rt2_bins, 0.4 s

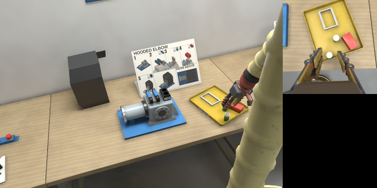R 701 -4 123, 34 14 -93, 35 -94 -1, 46. Base. Camera -212 300 969, 76 13 -64, 10 -99 -9

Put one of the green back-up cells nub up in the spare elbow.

0 128 125 122 128 128 128 167 128 128 128
